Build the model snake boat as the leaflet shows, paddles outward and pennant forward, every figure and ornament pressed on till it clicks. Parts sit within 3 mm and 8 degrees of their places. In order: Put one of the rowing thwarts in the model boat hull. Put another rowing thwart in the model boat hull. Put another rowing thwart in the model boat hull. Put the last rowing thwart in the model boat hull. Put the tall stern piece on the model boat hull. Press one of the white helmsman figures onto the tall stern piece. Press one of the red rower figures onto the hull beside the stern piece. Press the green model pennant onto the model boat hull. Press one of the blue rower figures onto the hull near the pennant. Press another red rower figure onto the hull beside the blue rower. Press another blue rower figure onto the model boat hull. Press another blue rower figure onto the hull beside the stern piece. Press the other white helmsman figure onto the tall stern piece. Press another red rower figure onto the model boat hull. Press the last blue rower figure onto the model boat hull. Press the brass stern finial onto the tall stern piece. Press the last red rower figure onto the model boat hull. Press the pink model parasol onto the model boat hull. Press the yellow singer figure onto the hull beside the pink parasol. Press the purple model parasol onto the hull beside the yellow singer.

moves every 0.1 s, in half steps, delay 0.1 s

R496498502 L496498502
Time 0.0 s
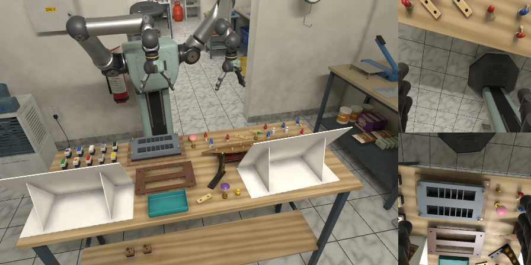C536 R442636527500600500594500535126t500425645i523574647m500574647r477574647e367564530 L534650560500600500407500464126t500576645i523426647m500426647r477426647e532559635

Li500498499r500498499
Li500490495r500490495
Li500486493r500486493
Li500480489r500480489
Li500485491r500485491
Li500487491r500487491
Li500490492r500490492
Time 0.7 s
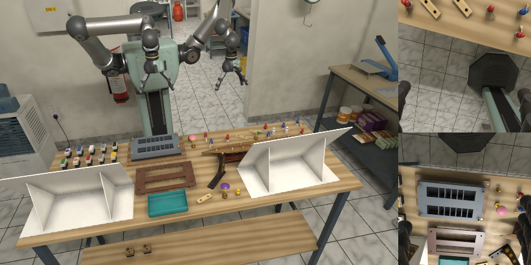C536 R442636527500600500594500535126t500425645i523574647m500574647r477574647e367564530 L534650560500600500407500464126t500576645i523406636m500426647r477406636e532559635

hold
hold
Li500499499r500499499 B501502500
B503508499
B507515497
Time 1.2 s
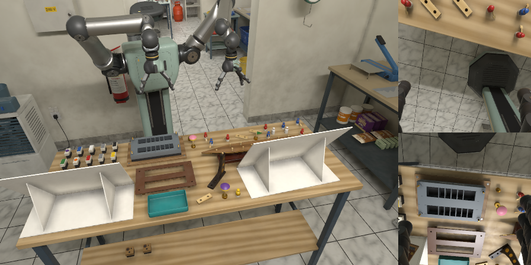C536 R442636527500600500594500535126t500425645i523574647m500574647r477574647e368564530 L534650560500600500407500464126t500576645i523398629m500426647r477398629e534559635

R505500502 B511523495
B514530494
B517537493
B520542492
B523548491
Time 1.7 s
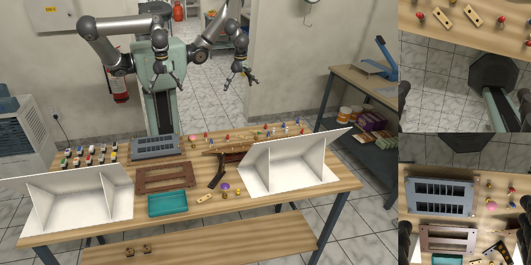C536 R457636525500600500594500533126t500425645i523574647m500574647r477574647e385564529 L550650555500600500406500466126t500576645i523398629m500426647r477398629e553559631

B525553490
B527557489
B528560488
B528561489
B530564488
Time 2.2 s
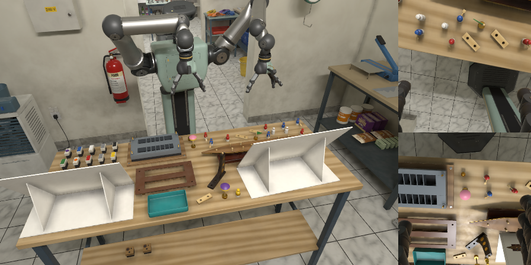C536 R487636521500600500596500529126t500425645i523574647m500574647r477574647e416564528 L581650547500600500405500470126t500576645i523398629m500426647r477398629e588559622

B530563488
B530564488
L498498501 B529562488
B528558488
B527556489
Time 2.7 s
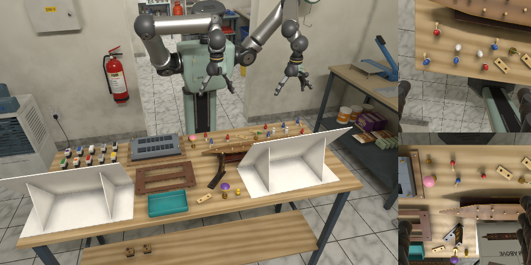C536 R520636514499600500597500525126t500425645i523574647m500574647r477574647e449564524 L615650536500600500403500475126t500576645i523398629m500426647r477398629e625559611

B524551491
B521546491
R493498503 B519541492
B516534493
B513527495
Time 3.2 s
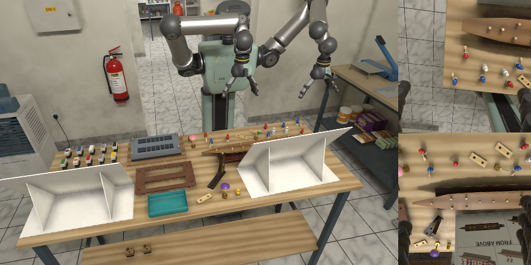C536 R544636508499600500598500522126t500425645i523574647m500574647r477574647e472564521 L640650527500600500402500478126t500576645i523398629m500426647r477398629e650559602

B510521496
B506513498
B502505499
hold
hold
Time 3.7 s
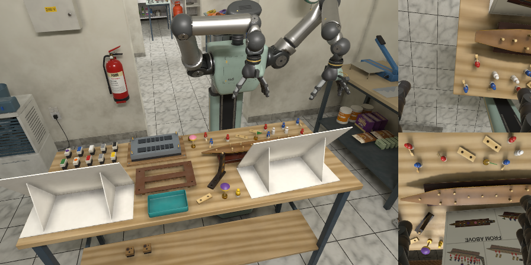C536 R552636506499600500598500521126t500425645i523574647m500574647r477574647e477564520 L648650524500600500402500479126t500576645i523398629m500426647r477398629e657559600

hold
hold
hold
hold
hold
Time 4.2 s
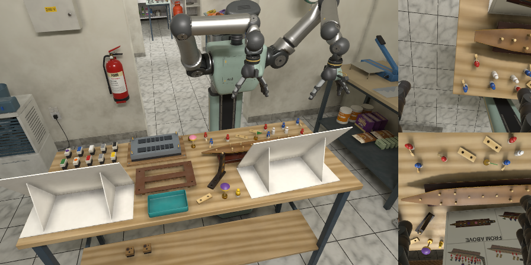C536 R551636506500600500598500521126t500425645i523574647m500574647r477574647e478564520 L648650524500600500402500479126t500576645i523398629m500426647r477398629e657559600

hold
R492498497500498500500t500503500i500497500m500497500r500497500
R489500489500494500500t500506500i500494500m500494500r500494500e495492509
R478502479500486500500t500509500i500491500m500491500r500491500e486486519
R470502469500480500500t500511500i500490500m500490500r500490500e482484525
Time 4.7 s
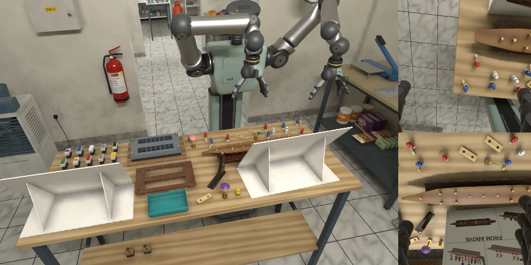C536 R550636505499600500597500524122t500429645i523569647m500569647r477569647e476562522 L648650524500600500402500479126t500576645i523398629m500426647r477398629e657559600

R458502457499474498500t500510500i500489500m500489500r500489500e482480529
R453504448499470498500t500508500i500489500m500489500r500489500e482480529
R451506444500468500500t500506499i500489499m500489499r500489499e485488517
R451510444500466500500t500505499i500489499m500489499r500489499e488500503
R452514442500466500500t500506500i500489500m500489500r500489500e490506496
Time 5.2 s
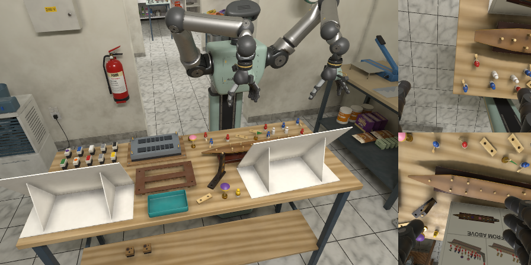C536 R539638491500600501587500549094t500441645i523553647m500553647r477553647e471559528 L647650524500600500402500479126t500576645i523398629m500426647r477398629e657559600

R453516444498466501500t500508499i500489500m500489500r500489500e493506494
R454518447498466501500t500509499i500489500m500489500r500489500e495508493
R457518448497466499500t500510500i500488500m500488500r500488500e494514485
R459520448498466501500t500510500i500495500m500495500r500495500e497516482
R459522448500466500500t500510500i500495500m500495500r500495500
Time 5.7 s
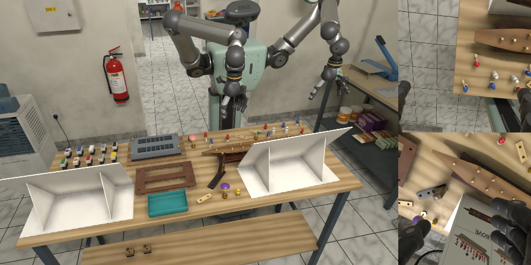C536 R527643475500600500566500575068t500451645i523537646m500537646r477537646e469562525 L648650524500600500402500479126t500576645i523398629m500426647r477398629e657559600

R461524447500466500500t500510500
R462524451498466501500t500510500
R463524453498466501500i500495500m500495500r500495500e503522475
R464526450498464501500t500501500i500499500m500499500r500499500e503526471
R467528451500466500500t500502500e506526474
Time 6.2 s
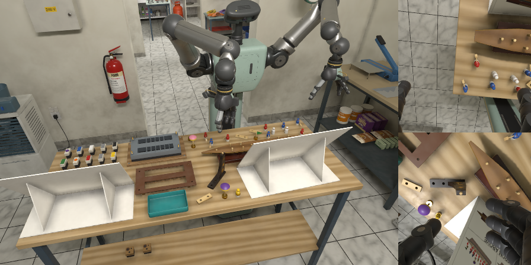C536 R517650461499600501539500592051t500464645i523532646m500532646r477532646e470567519 L648650524500600500402500479126t500576645i523398629m500426647r477398629e657559600

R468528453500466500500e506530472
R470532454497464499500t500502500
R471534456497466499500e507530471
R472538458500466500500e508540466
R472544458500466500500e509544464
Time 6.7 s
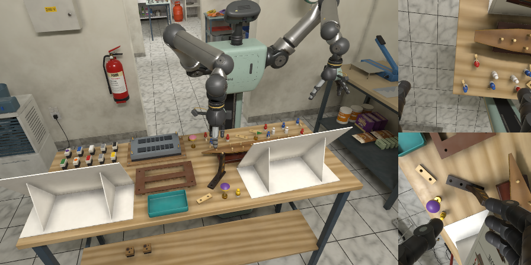C536 R508659447500600501507499600050t500465645i523533646m500533646r477533646e471575512 L647650524500600500402500479126t500576645i523398629m500426647r477398629e657559600

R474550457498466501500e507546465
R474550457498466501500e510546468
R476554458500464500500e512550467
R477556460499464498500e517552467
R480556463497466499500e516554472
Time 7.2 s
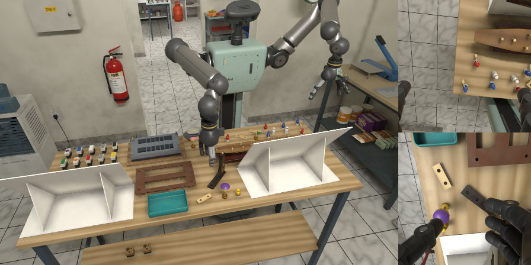C536 R502673435500600501474499596050t500465645i523533646m500533646r477533646e474588503 L647650524500600500402500479126t500576645i523398629m500426647r477398629e657559600

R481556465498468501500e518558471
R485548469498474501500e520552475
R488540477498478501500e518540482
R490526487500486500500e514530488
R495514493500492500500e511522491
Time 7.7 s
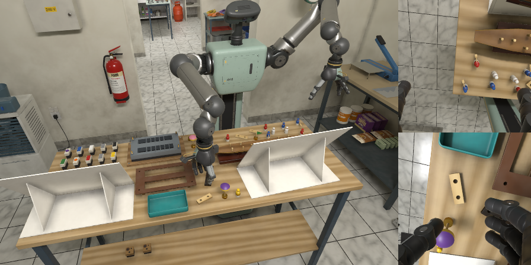C536 R498687426500600501450499586050t500465645i523533646m500533646r477533646e477599497 L647650524500600500402500479126t500576645i523398629m500426647r477398629e657559600

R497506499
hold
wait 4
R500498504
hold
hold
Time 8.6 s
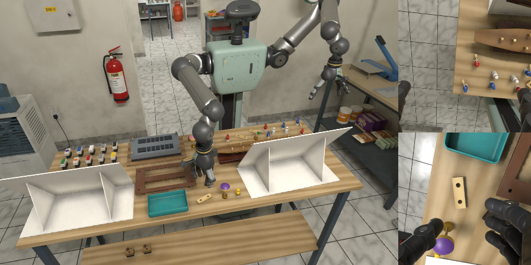C536 R497688425500600501448499586050t500465645i523533646m500533646r477533646e478600497 L647650524500600500402500479126t500576645i523398629m500426647r477398629e657559600

R497536497499498498500t500502500i500498500m500498500r500498500
R494574490t500505500i500495500m500495500r500495500e508562484
R493592488500498500500t500505500e516576481
R495582487t500509498i500496499m500496499r500496499e521572483
R497546493t500501500i500499500m500499500r500499500e515546489
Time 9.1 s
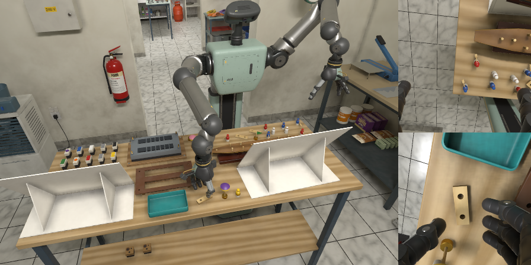C536 R496705422500600501447499585041t500470645i523528646m500528646r477528646e480614494 L647650524500600500402500479126t500576645i523398629m500426647r477398629e657559600

Rt500505499i500498500m500498500r500498500 L500500504
R498496505t500499501i500500501m500500501r500500501
hold
hold
R501502502t500501500i500498500m500498500r500498500
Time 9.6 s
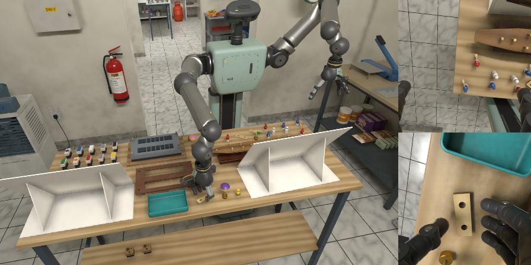C536 R496707422500600500447500585039t500471645i523528647m500528647r477528647e480615493 L647650524500600500402500479126t500576645i523398629m500426647r477398629e657559600

R501504502t500503499
R500508504t500512497i500494499m500494499r500494499
R499512507t500503500i500497500m500497500r500497500
R499514507t500507499i500495499m500495499r500495499
R500514504t500497501i500500501m500500501r500500501
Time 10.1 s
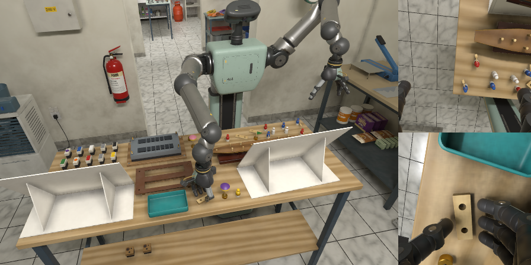C536 R496710422500600500447500585029t500477644i523523646m500523646r477523646e479617493 L647650524500600500402500479126t500576645i523398629m500426647r477398629e657559600

R500510504i500501500m500501500r500501500
R500506504
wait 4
Rt500501500i500499500m500499500r500499500
Rt500504500i500496500m500496500r500495500
hold
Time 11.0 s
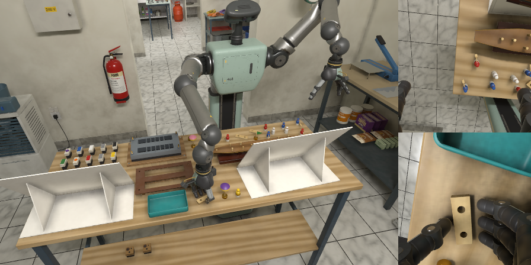C536 R496712423500600500447500585031t500475645i523523646m500524646r477524646e479618493 L647650524500600500402500479126t500576645i523398629m500426647r477398629e657559600

Ri500496500m500496500
Rt500504500i500496500m500496500r500495500
Rt500504500i500496500m500496500r500495500
Ri500496500m500496500
Rt500504500i500496500m500496500r500495500
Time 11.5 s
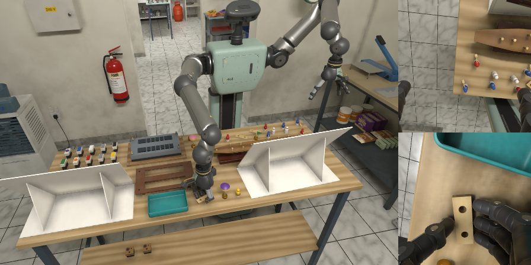C536 R496712423500600500447500585020t500479645i523518646m500518646r477517647e479618493 L648650524500600500402500479126t500576645i523398629m500426647r477398629e657559600

Rt500499500i500501500m500495500r500501500
Rt500502500i500499500m500499500r500499500
Rt500507498i500497499m500498499r500497499
Rt500513496i500494498m500496498r500494498
Rt500513495i500494498m500494498r500493498
Rt500513495i500493498m500493498
R499496503r500493498
R499492503
R499488503
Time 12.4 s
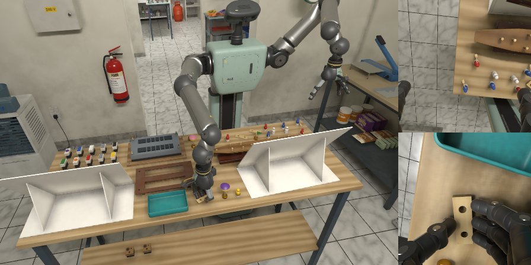C536 R496712422500600500447500585016t500481644i523516646m500516647r477515647e479617493 L647650524500600500402500479126t500576645i523398629m500426647r477398629e657559600

R498484505
R499482503t500508497i500495498m500495498r500495498
R499480503i500496499
R500480504m500496499
R499482503
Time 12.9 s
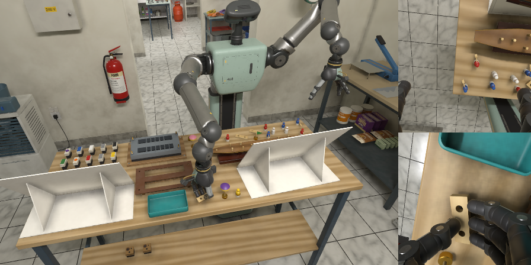C536 R496707423500600500447500585008t500486643i523512645m500512645r477512645e479615494 L647650524500600500402500479126t500576645i523398629m500426647r477398629e657559600

R499484503t500509497
R500490504
R500494504
hold
hold
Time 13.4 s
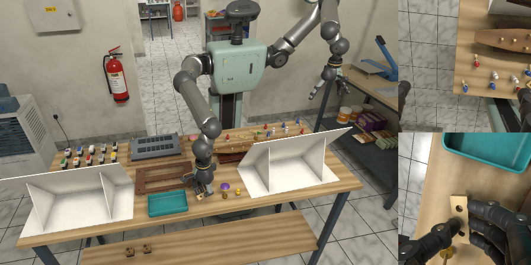C536 R496705422500600500447500585008t500486644i523512646m500512646r477512645e479614494 L647650524500600500402500479126t500576645i523398629m500426647r477398629e657559600

Rt500510496i500496499m500496499r500495499
R500502504
R500506504
R499508503
R499510503
R500514504
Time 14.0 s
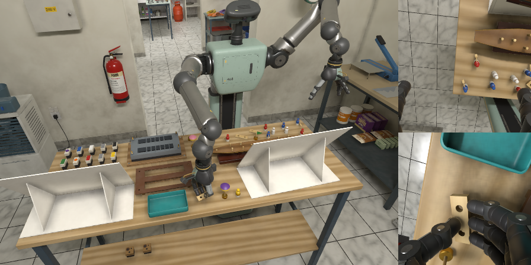C536 R497707423500600500447500585008t500486644i523512646m500512646r477511646e479615494 L647650524500600500402500479126t500576645i523398629m500426647r477398629e657559600

R500514504
R499512503
R499512503
R500510504
R500506504t500511495i500495499m500495499
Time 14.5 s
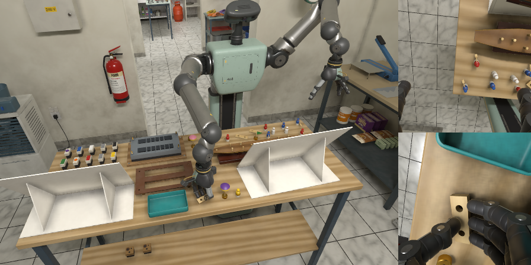C536 R497710423500600500447500585008t500487644i523512646m500512646r477512646e479617493 L647650524500600500402500479126t500576645i523398629m500426647r477398629e657559600

hold
R499504503
hold
hold
Rt500508497i500496499m500496499r500496499
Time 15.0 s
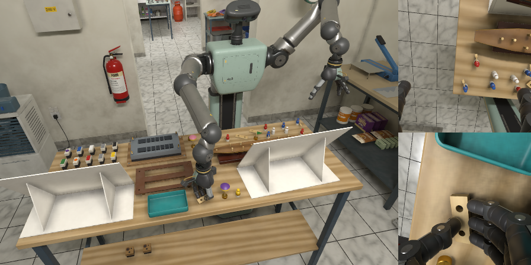C536 R497710423500600500447500585007t500487644i523512646m500512646r477512646e479617493 L648650524500600500402500479126t500576645i523398629m500426647r477398629e657559600

Rt500503499i500499500m500499500r500499500
Rt500499500i500501500m500501500r500501500
hold
Rt500498500
Ri500501500m500501500r500501500
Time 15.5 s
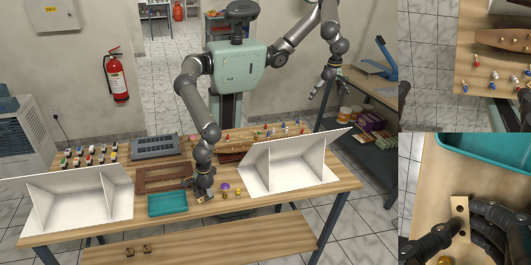C536 R497711423500600500447500585009t500487643i523514647m500514647r477514647e479617493 L647650524500600500402500479126t500576645i523398629m500426647r477398629e657559600

Rt500495501i500503500m500503500r500503500
Rt500489502i500508500m500509500r500508500
Rt500483502i500511500m500511500r500511500
Rt500482502i500509500r500509500
Rt500485501i500505500m500505500r500505500
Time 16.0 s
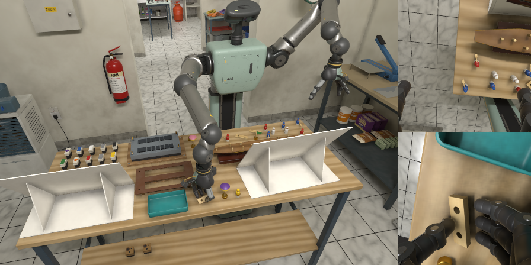C536 R497711423500600500447500585032t500474645i523523647m500524647r477523647e479617493 L648650524500600500402500479126t500576645i523398629m500426647r477398629e657559600

Rt500495500
R500496504t500503500
hold
Rt500505500
hold
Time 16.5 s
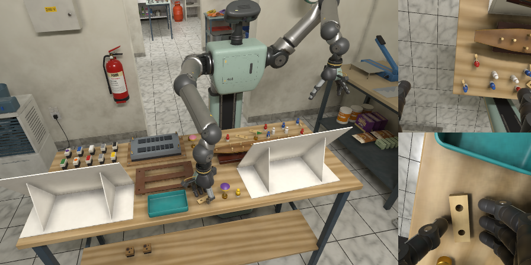C536 R497711423500600500447500585035t500472645i523525647m500525647r477525647e479617493 L647650524500600500402500479126t500576645i523398629m500426647r477398629e657559600

hold
hold
R499502503503500501500t500501500i500499500m500499500r500499500
R502506499503500503500t500504499i500497499m500497499r500498499
R503506497504500505500t500502500i500498500m500498500r500498500
R503504497506500504500t500503499m500498499
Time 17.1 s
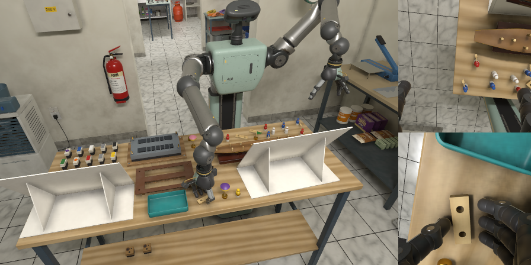C536 R497712422498600503447497585030t500476644i523523646m500524646r477523646e485620493 L647650524500600500402500479126t500576645i523398629m500426647r477398629e657559600

Rt500507498i500497499m500496499r500496499
Rt500499501i500499500m500499500r500500501
Rt500497501i500501500r500501500
Rt500495502i500501501
Rt500498502i500499501m500499501r500498500
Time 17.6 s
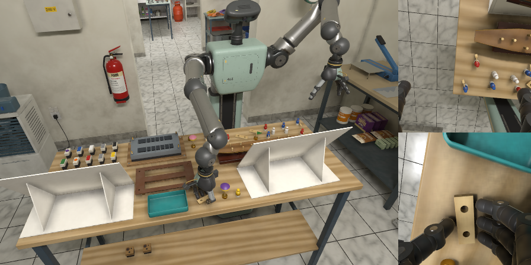C536 R498712421498600504447495585026t500478644i523523646m500522646r477523647e490622492 L647650524500600500402500479126t500576645i523398629m500426647r477398629e657559600

Rt500502501i500495500m500496500r500495500
Rt500503501m500495500
Rt500504501i500494500m500494500r500495500
Rt500504500i500495500m500495500r500495500
Rt500505500i500495500m500495500r500495500
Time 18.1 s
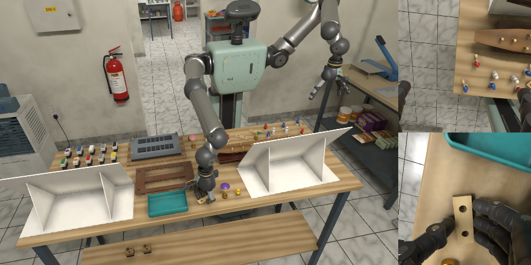C536 R498712421498600504447495585019t500480645i523517647m500517647r477517647e490622492 L648650524500600500402500479126t500576645i523398629m500426647r477398629e657559600

Rt500500499i500499500m500499500r500498500
Rt500504499i500498499m500498499r500499499
Rt500507497i500497498m500497498r500498498
Rt500508498r500498499
hold
hold
Rr500497499
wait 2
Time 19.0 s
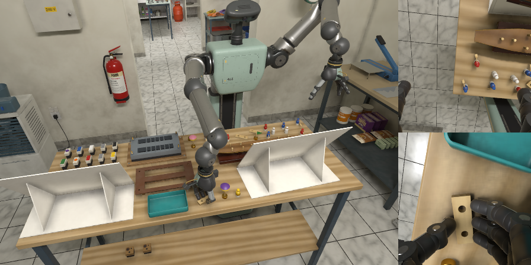C536 R498712421498600504447495585018t500481645i523516646m500516646r477516646e490622492 L648650524500600500402500479126t500576645i523398629m500426647r477398629e657559600

hold
R497502508t500503499i500499500m500498500r500499500
R497498508t500500499i500500501m500500501r500500501
R496498506t500499500i500501500m500501500r500501500
Rt500499500
Rt500499500i500501499m500501499r500501499
Rt500499500i500502500m500502500r500502500
Rt500495500i500506500m500506500r500506500
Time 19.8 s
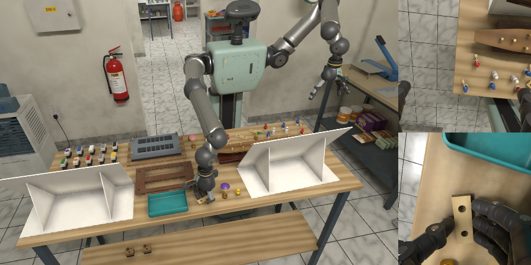C536 R497712421497600504447495585021t500479645i523518646m500518646r477518646e490622492 L647650524500600500402500479126t500576645i523398629m500426647r477398629e657559600

Rt500493500i500508500m500508500r500508500
hold
Rt500495500
hold
R499500507t500497500
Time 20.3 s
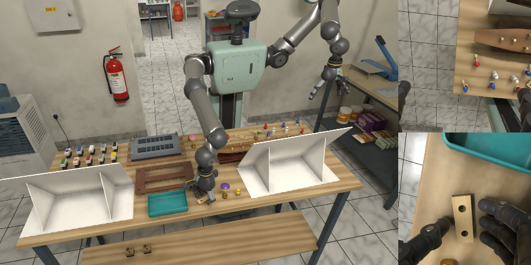C536 R497711421497600504447495585035t500472645i523525646m500525646r477526646e490622492 L647650524500600500402500479126t500576645i523398629m500426647r477398629e657559600

hold
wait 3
R500498504
R500496504t500500501
R497494503
R497492503t500501500
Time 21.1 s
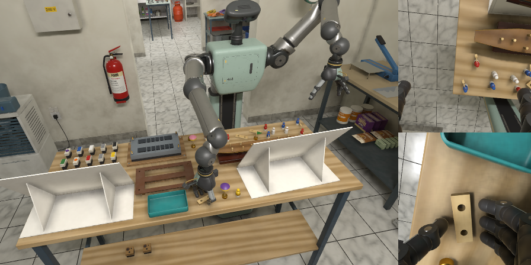C536 R497711422497600505447495585037t500471645i523525646m500526646r477526646e489621492 L648650524500600500402500479126t500576645i523398629m500426647r477398629e657559600

R498492505
R500492504
R499492503t500501500
R499492503
R497492503500502500500
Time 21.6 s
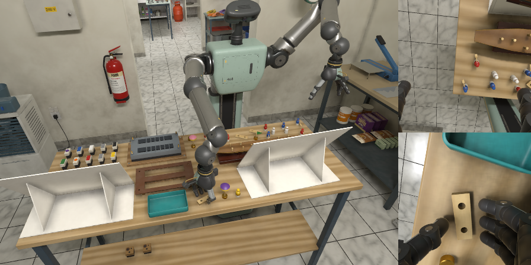C536 R497709421497600505447495585036t500472645i523525646m500526646r477526646e489620492 L648650524500600500402500479126t500576645i523398629m500426647r477398629e657559600

R498490505500512500500
R498490505500524500500
R498492505500532500500
R500494504500536500500
R500492504500536500500
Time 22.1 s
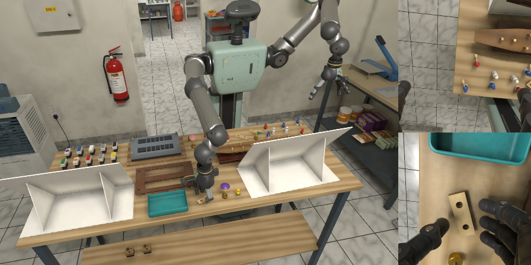C536 R497707421498600505467495594036t500472645i523525646m500526646r477526646e491622492 L647650524500600500402500479126t500576645i523398629m500426647r477398629e657559600

R498492505500536500500e506504500
R496492506500536500500e498496501
R496492506500536500500e501498502
R497492503500536500500e509504501
R497492503501536502500e511504500
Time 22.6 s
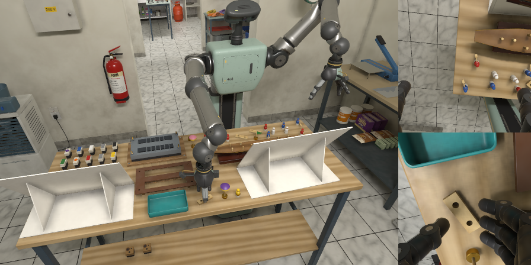C536 R497706421500600506501494600036t500472645i523525646m500526646r477526646e491621492 L647650524500600500402500479126t500576645i523398629m500426647r477398629e657559600

R498492505501536502500e504500500
R500492506500536500500e498496501
R498490505500536500500e500496500
R496492506500536500500
R498492505500536500500e502502499
